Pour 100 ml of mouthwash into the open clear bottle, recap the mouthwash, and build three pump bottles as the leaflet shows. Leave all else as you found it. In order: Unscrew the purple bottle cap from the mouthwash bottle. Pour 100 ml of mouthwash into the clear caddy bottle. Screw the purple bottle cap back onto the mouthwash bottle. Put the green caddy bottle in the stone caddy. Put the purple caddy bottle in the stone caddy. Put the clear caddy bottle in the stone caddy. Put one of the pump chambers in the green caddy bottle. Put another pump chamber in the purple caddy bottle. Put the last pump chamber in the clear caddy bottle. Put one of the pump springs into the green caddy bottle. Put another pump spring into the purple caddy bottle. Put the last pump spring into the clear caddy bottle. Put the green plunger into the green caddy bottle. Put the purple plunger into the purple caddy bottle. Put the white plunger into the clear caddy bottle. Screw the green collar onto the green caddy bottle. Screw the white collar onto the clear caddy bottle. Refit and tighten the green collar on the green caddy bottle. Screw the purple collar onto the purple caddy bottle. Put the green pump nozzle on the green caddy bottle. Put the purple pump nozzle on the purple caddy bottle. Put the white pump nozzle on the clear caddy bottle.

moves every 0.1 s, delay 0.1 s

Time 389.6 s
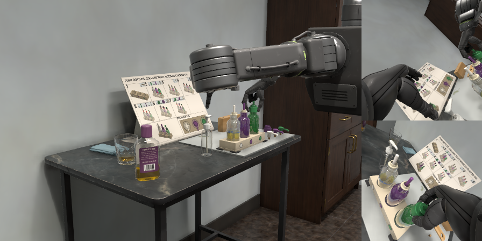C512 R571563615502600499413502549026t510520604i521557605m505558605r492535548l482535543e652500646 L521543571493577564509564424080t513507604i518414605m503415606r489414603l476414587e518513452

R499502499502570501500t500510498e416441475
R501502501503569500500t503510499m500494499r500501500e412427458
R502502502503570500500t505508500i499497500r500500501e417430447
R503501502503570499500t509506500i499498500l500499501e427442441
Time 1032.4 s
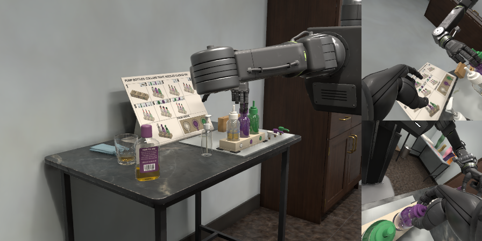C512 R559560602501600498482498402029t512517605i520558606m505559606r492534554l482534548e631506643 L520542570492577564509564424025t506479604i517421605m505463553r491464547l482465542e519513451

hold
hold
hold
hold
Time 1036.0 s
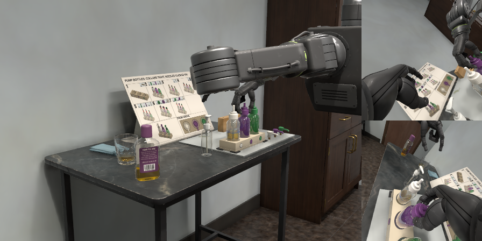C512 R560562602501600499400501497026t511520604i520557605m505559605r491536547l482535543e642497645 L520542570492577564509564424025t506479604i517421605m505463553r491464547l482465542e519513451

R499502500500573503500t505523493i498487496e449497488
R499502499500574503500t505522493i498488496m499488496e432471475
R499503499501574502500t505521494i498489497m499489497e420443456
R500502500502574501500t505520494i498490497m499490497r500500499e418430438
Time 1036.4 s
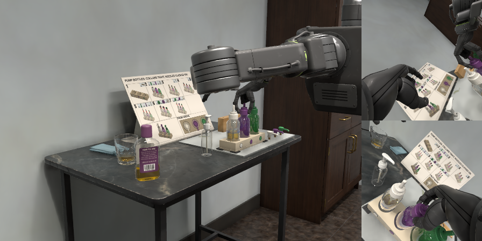C512 R559562602498600497428500570025t511519604i521556605m505558605r491536547l482535543e625491639 L520542570492577564509564424025t506479604i517421605m505463553r491464547l482465542e519513451

R501502502503574500500t505520495e426434428
R501502503503572499500t505519495e438451429
R501502502503555500500t505520495e458472447
hold
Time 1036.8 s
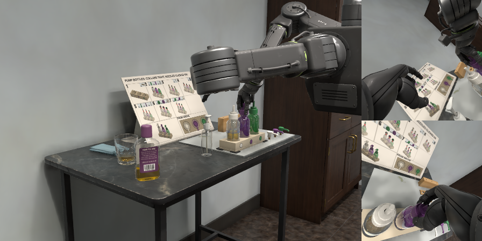C512 R559562602498600501497499600026t512519604i521556605m505558604r491536547l482535542e605473618 L520542570492577564509564424025t506479604i517421605m505463553r491464547l482465542e519513451

hold
R502502501501505500500
hold
Rt504520495m500492498
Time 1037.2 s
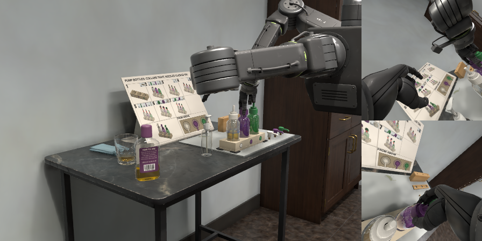C512 R559562602498600502509498600026t512519604i521556605m505557605r491536547l482535542e603472615 L520542570492577564509564424025t506479604i517421605m505463553r491464547l482465542e519513451

hold
hold
R502498501499500499500t503513498i499494499m500495499e500497498
R502495501497499498500t501503500i500499500m500499500e503492496
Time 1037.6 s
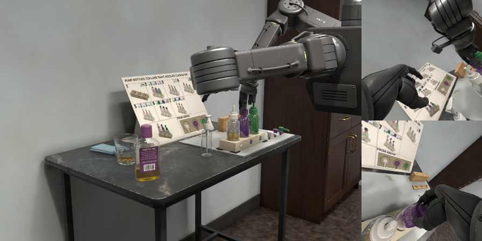C512 R559562602498600502509498600026t512518604i521557605m505558605r491536547l482535542e603472615 L520542570492577564509564424025t506479604i517421605m505463553r491464547l482465542e519513451

R501495501498494498500t500499500i500501500m500501500e504487494
R501496501499485499500t499499500i500501500m500501500e507486496
R502497500500468500500t499498499i500502499m500502499e515490507
R502498500500451500500t500498500i500502500m500502500
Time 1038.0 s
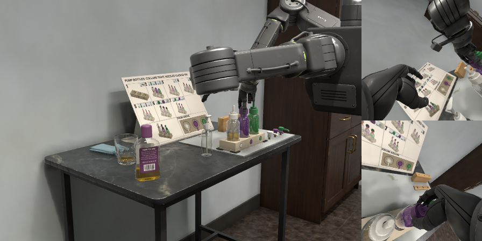C512 R559561602500600500494500600030t512516605i521559605m505559605r491536547l482535542e605468614 L520542570492577564509564424025t506479604i517421605m505463553r491464547l482465542e519513451

R501499500500438500500t500494500i500508500m500507500r500500501l500500501e536500532
R501500499500433500500t500495500i499507500r500497503l501497503e547514546
R502500498500431500500t500497500i499506500r500498505l500499503e559533559
R502500499500430500500m501502500r500499503l500498505e566546560
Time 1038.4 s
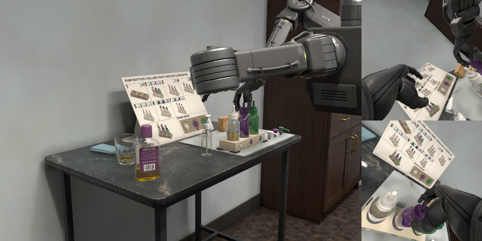C512 R559561602501600500431501573042t512511604i520566605m505566605r492534550l482533545e618470627 L520542570492577564509564424025t506479604i517421605m505463553r491464547l482465542e519513451

R502499500500430501500r500500502e567547551
R502499502500432501500r500501503l501499503e559539536
R502499501500438502500
R501499501499446502500r500500503l501500502
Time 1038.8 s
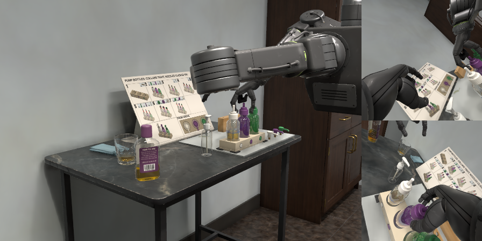C512 R560561602503600501400503506043t512511604i520567605m506567605r492535553l482533549e636482640 L520542570492577564509564424025t506479604i517421605m505463553r491464547l482465542e519513451

R500499500499452502500e508490498
R499498501499455502500e506507504
R498498501499456502500e508534512
R499498501499456501500r500500501e508553516
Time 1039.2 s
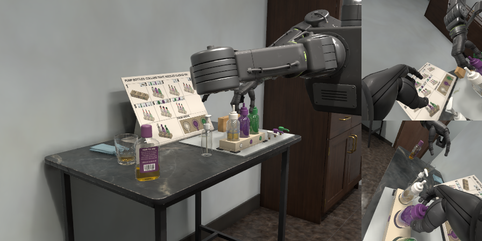C512 R559561602501600501411502455043t512511604i520567605m506567605r492534555l482533550e639484641 L520542570492577564509564424025t506479604i517421605m505463553r491464547l482465542e519513451

R501499500498465501500
R502499500498478501500
hold
hold
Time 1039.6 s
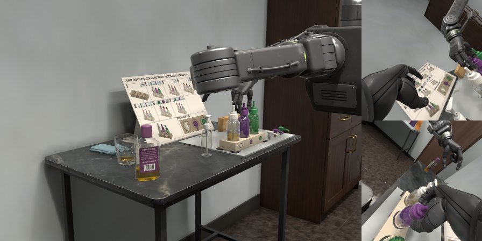C512 R559561602500600500428500430043t512511604i520567605m506567605r492534556l482533550e641495644 L520542570492577564509564424025t506479604i517421605m505463553r491464547l482465542e519513451

hold
hold
hold
hold
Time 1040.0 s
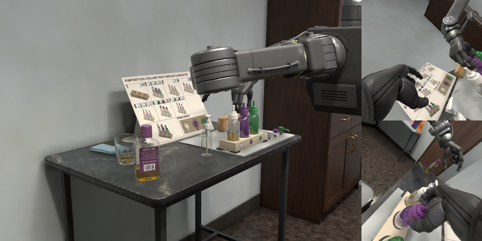C512 R559561602500600500429500430043t512511604i520567605m506567605r492534556l482533550e641496644 L520542570492577564509564424025t506479604i517421605m505463553r491464547l482465542e519513451

R501499499
hold
hold
hold
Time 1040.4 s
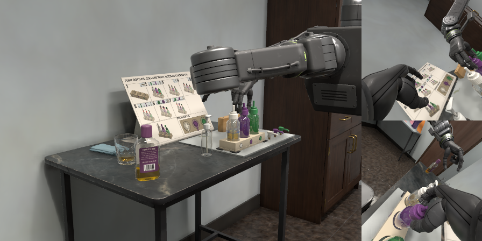C512 R559561602500600500429500430043t512511604i520567605m506567605r492534556l482533550e641496644 L520542570492577564509564424025t506479604i517421605m505463553r491464547l482465542e519513451

hold
hold
hold
hold
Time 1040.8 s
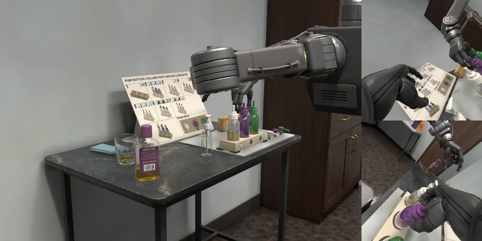C512 R559561602500600500429500430043t512511604i520567605m506567605r492534556l482533550e641496644 L520542570492577564509564424025t506479604i517421605m505463553r491464547l482465542e519513451

hold
hold
hold
hold
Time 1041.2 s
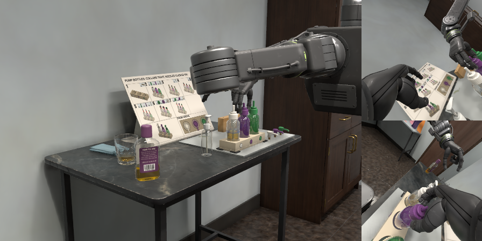C512 R559561602500600500429500430043t512511604i520567605m506567605r492534556l482533550e641496644 L520542570492577564509564424025t506479604i517421605m505463553r491464547l482465542e519513451

hold
hold
hold
hold
